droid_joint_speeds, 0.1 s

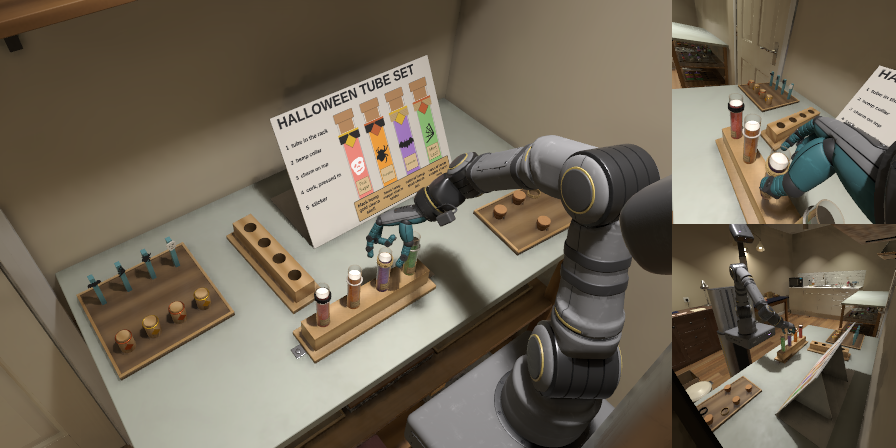R joints 37 14 21 122 55 52 -74, 417 42 148, -26 43 -86, 87 50 -2, 28, tips 13 11 104, 12 67 106, 5 36 62. Torso joints 593. Base. Camera -69 493 960, 55 -39 -74, -57 -82 0

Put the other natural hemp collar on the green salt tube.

[0.00, -0.06, 0.00, -0.04, -0.03, 0.06, 0.08, 0.65, 0.000, 0.000, 0.000, 0.000, 0.000, 0.000, 0.000, 0.000, 0.000, 0.000, 0.000, 0.000, 0.00]
